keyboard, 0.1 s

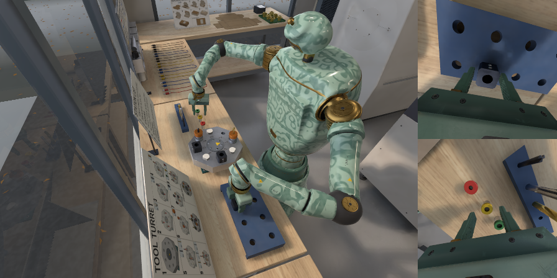R -73 756 927, -1 100 0, -100 -1 6, 52. L 94 754 367, 0 100 0, 29 0 -96, 56. Base. Camera 1621, -2 73 69, 100 3 0

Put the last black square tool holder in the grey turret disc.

L> a1 x46
